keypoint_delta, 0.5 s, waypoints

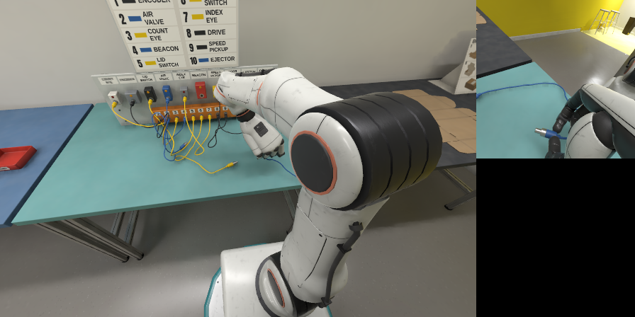R 126 502 492, 18 92 34, 63 16 -76, 0, tips 24 50 155, 26 79 157, 9 64 89, -15 61 79, -31 59 72. Base. Head -8 49. Camera 1407, 0 75 66, 100 0 0

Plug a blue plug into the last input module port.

R467494522416491510420494532t501510496i502490495m500500500r500501500l501500500 B500500500 E501500
